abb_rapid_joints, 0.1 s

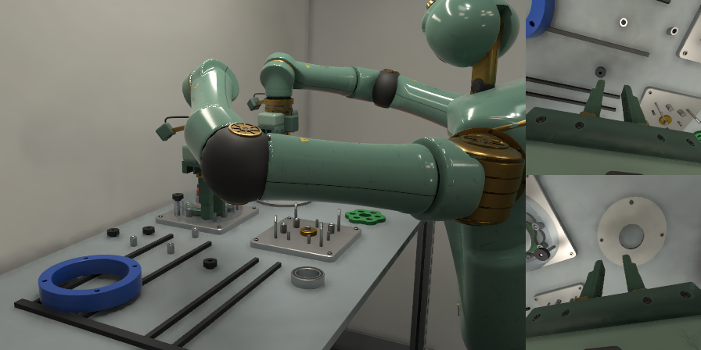R joints 122 28 -91 80 -121 120 -163, 613 -151 921, 0 0 -100, -9 -100 0, 30. L joints 117 45 -81 100 144 -129 103, 555 224 917, 0 0 -100, 0 -100 0, 28. Torso joints 146. Base. Camera 64 981 1195, 45 -86 -24, -89 -46 0
T_ROB_R: MoveAbsJ [122.1,27.8,-90.5,80.3,-120.7,120.5,-163.1], vmax, fine, tool0;
T_ROB_R: g_MoveTo 29.6;
T_ROB_L: MoveAbsJ [116.5,44.8,-81.4,99.9,144.2,-129.1,103.0], vmax, fine, tool0;
T_ROB_L: g_MoveTo 27.9;
Set_torso [145.9];
Set_base [0.0,0.0,0.0];

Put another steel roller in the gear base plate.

T_ROB_R: MoveAbsJ [122.0,27.7,-90.6,79.9,-120.7,120.4,-163.3], vmax, fine, tool0;
T_ROB_L: MoveAbsJ [116.4,44.7,-81.3,99.6,144.0,-129.0,102.8], vmax, fine, tool0;
Set_base [3.5,0.0,0.0];
